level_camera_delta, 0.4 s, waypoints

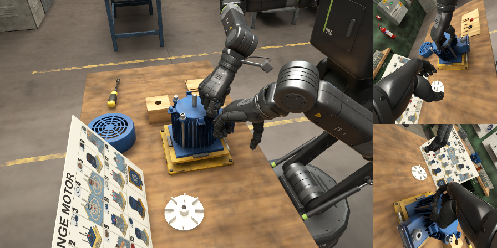R 76 519 679, -9 99 7, -65 0 -76, 2, tips 16 34 106, 21 57 108, 7 45 63, -10 43 56, -22 42 51. L 124 459 502, 0 100 0, 73 0 -69, 59, tips 15 -10 125, 21 -84 126, 4 -84 125, -13 -85 122, -28 -87 109. Base. Camera 702, -1 64 77, 100 1 0

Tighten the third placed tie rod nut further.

R499505503501505499498t504516492i501485491m500500500r500500500l500500500 L500500500500500500501t500500500m500500500r500500500 B500500500
